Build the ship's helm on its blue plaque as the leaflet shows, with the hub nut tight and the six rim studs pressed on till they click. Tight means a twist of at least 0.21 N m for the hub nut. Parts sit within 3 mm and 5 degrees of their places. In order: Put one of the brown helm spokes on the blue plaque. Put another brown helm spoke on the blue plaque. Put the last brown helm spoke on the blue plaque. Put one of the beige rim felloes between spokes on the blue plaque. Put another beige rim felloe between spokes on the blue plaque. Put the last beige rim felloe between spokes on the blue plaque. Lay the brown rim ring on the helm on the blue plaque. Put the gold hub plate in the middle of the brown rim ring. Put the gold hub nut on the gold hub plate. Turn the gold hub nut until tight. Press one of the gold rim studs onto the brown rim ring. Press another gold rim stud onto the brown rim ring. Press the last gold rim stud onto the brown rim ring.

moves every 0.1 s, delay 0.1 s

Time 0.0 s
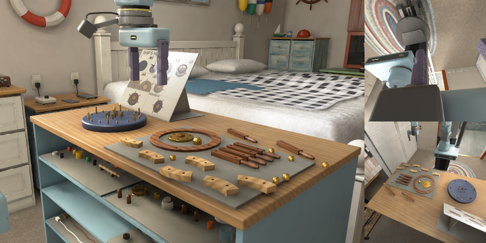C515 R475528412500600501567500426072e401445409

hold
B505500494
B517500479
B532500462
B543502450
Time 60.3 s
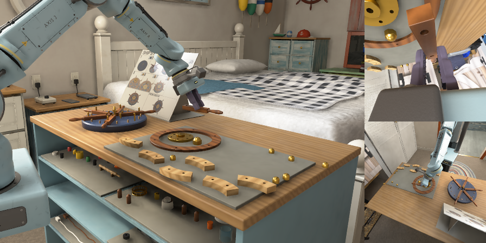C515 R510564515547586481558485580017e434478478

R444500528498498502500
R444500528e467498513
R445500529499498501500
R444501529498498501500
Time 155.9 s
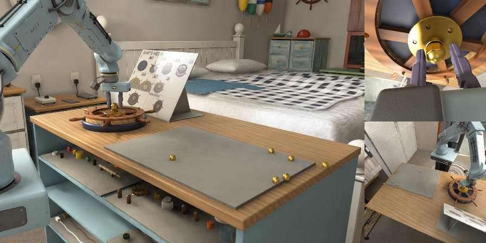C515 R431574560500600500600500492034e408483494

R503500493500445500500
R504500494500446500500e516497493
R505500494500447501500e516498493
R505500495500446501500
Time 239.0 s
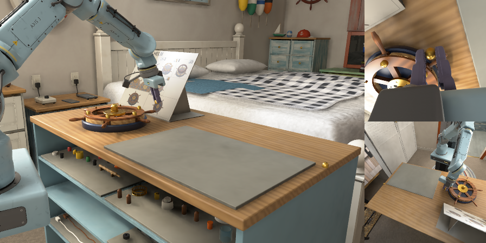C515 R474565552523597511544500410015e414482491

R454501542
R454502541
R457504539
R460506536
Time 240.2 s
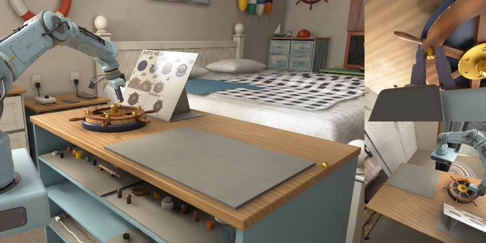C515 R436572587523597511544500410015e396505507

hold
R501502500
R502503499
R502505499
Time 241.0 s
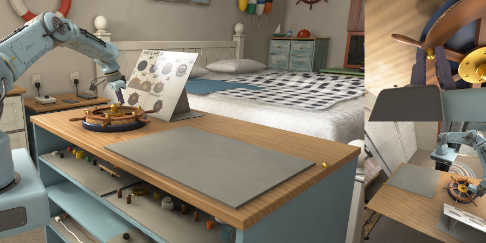C515 R437574587523597512544500410015e397506507

R500508500
R500510500
R499511499
R499510499
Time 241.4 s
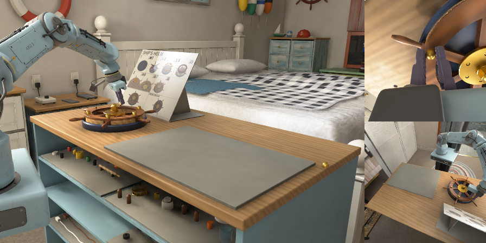C515 R437575587523596512544500410015e397506507

R499510499
hold
hold
hold
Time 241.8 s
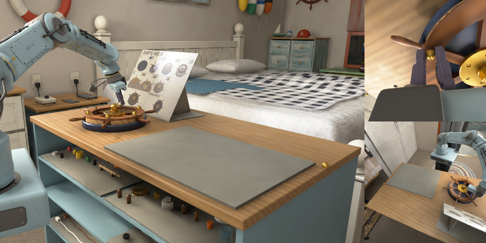C515 R437575587523596512544500410015e397507507

R499504499
R499500499
R499499499
R500498500
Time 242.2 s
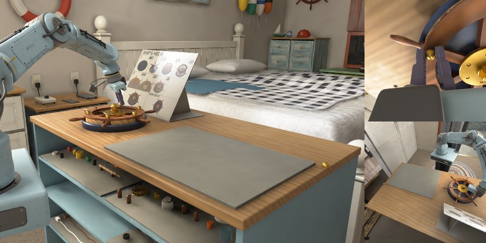C515 R437576587523597511544500410015e397507507

hold
R500499500
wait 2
R500498500
R500495500
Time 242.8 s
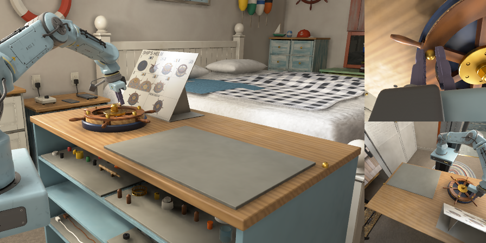C515 R437575587523597511544500410015e397506507

R495495500
R489498500
R485502499
R486505499
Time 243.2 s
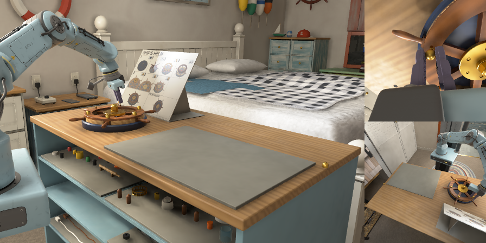C515 R435573587523597511544500410015e395505507

R492506500
R497506500
R499505499
R498503499
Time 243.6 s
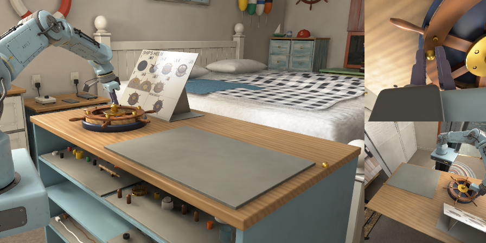C515 R431576586523597511544500410015e393505507

R498504499
R498505499
hold
R499504499
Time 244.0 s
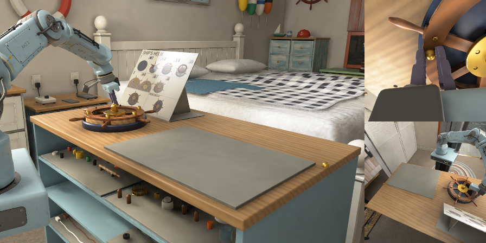C515 R430576586524596512544500410015e392505507

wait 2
R499503499499500500514
R499503499499500500509
R499502500
hold
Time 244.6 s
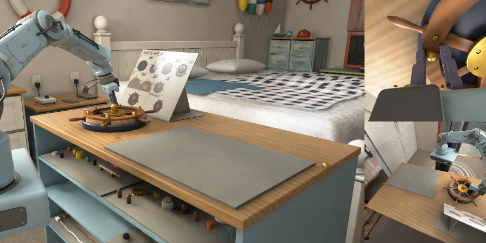C515 R430577586524597511544499410024e392505507

R500499501
R501497501
R502493501
R501486501
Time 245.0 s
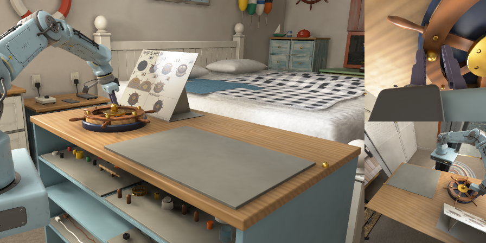C515 R430576586523597511544499410024e392505507

R499483500499499503500
R498485499497498507500
R498490499494497510500
R496495499492496513500
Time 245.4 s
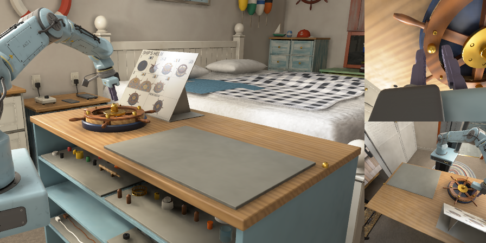C515 R430570586519598510546500411024e395503506

R496500499493496512500
R498502499496497509500
R498503499498499505500
hold
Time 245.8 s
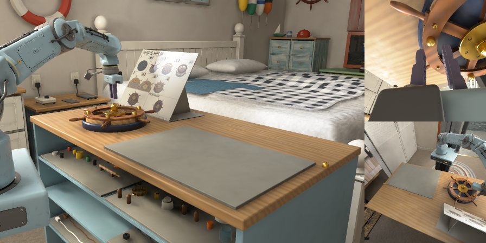C515 R429569586502600501550500414024e403510508

R501501500499500501500
hold
R501501500500500500500
R499502500
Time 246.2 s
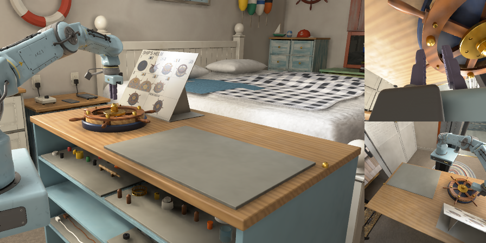C515 R429570586500600500550500414024e405512508

R500507500
R500512500
R500514500
R500512501
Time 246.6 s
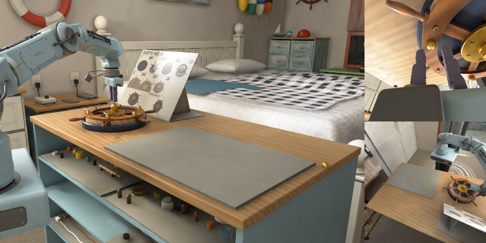C515 R428572586500600500550500414024e404513509

R500509500
R500505500
hold
hold
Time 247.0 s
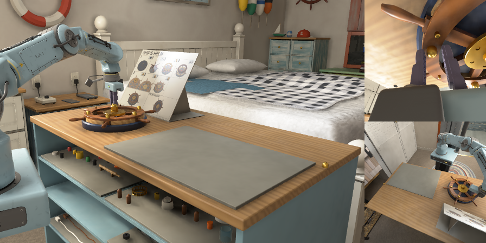C515 R428576586500600500551500414024e404514509

hold
R500500500500500500476
hold
hold
hold
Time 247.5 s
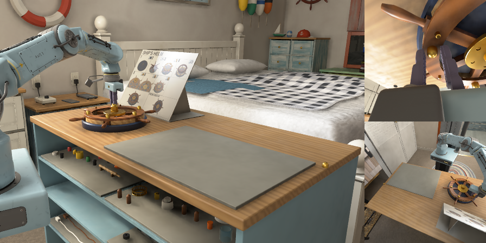C515 R428576586500600500551500414018e404514509

hold
hold
R500499500
R500494500
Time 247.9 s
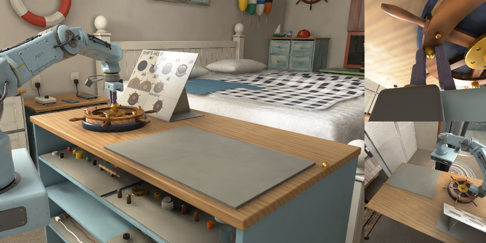C515 R428576586500600500551500414015e404514509

R499489499
R493489495500501500500
R486492490500502500500
R479494484500503500500e475469492
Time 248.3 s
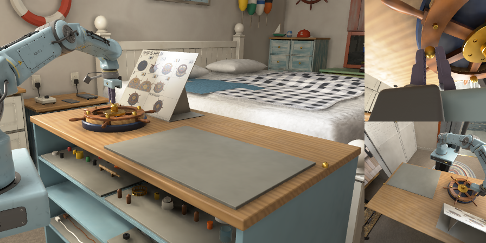C515 R426573584500600500550500413015e403511508

R475496481500503500500
R476499482
R481501485499502500500
R487503490499502500500
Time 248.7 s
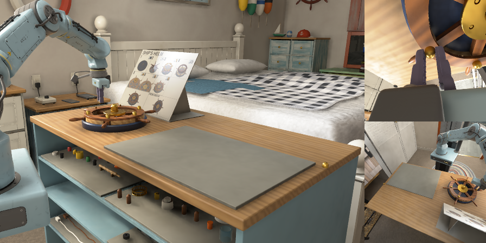C515 R416572577500600500547500411015e392498504

R492503494
R496502497
hold
hold
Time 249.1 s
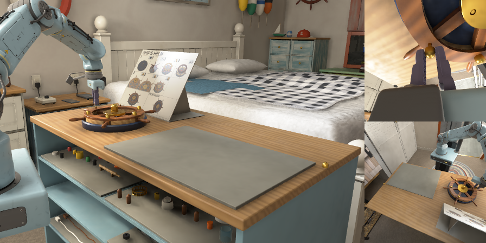C515 R413573575500600500545500411015e389495502

R500501500
R501502500
R501504500
R500505500
R500505500
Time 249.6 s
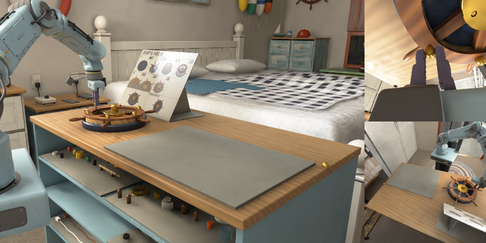C515 R413574575500600500545500411015e389495503

R500504500
R500505500
R500506500
R500505500
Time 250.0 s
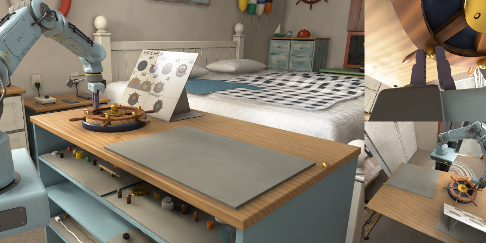C515 R413576575500600500545500411015e389496503

R500504500
R500504500
R500505500
hold
hold
R500502500
R500500500
R500499500
R500498500
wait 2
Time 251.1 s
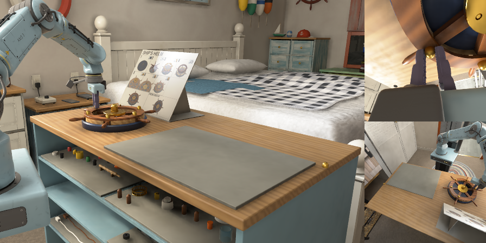C515 R413577575500600500545500411015e389496503

R500498500500500500514
R500498500500500500509
hold
hold
hold
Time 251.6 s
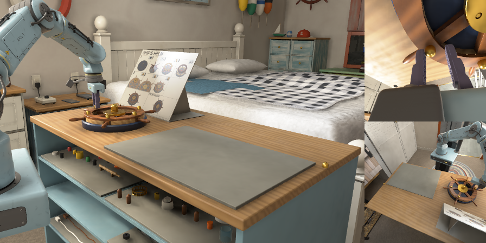C515 R413576575500600500545500411029e389496503

R500500501
R500496501
R500489501
R504484498500499499500
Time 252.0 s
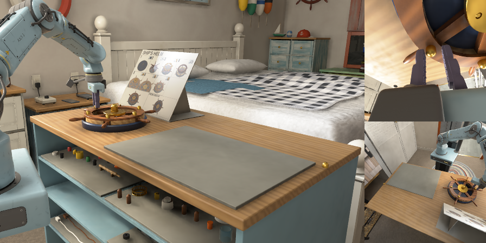C515 R413575575500600500545500411024e389496503

R510485493500496499500
R520487486500491498500
R532488478500486497500
R541490471499482496500
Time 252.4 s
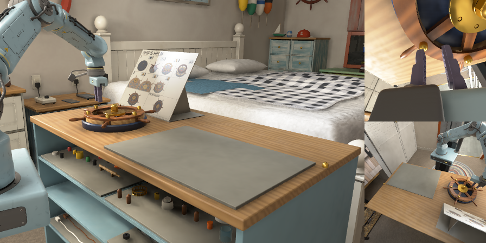C515 R418569572502600500551499414024e391491500

R549493466498480496500
R551496465498478495500
R553498463498477495500
R552499463497478495500
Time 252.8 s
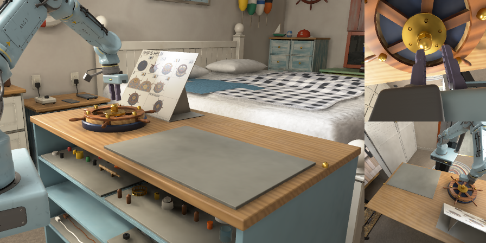C515 R438566558509600500574493433024e400480493

R553500464497478495500
R554500463496478495500
R554499463496478495500e525491485
R553499463496478495500
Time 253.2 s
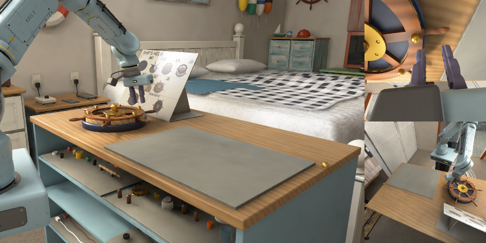C515 R461566541516599499591485462024e413474485

R553499463495478495500
R553500464494478495500
R554500463494478495500
R552500463494478495500
